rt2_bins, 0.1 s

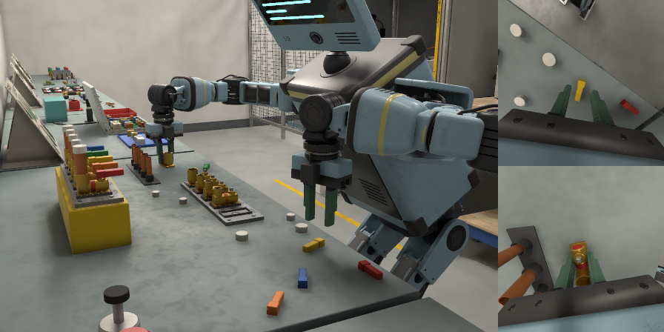R 482 -460 22, 0 1 -100, -99 -12 0, 24. L 374 313 61, 1 0 -100, -37 93 0, 37. Base. Camera 877 1118 408, -39 -89 -25, -91 40 -1

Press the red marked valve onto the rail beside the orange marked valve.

0 128 128 128 128 128 128 255 128 128 128 128 128 128 170 128 128 128
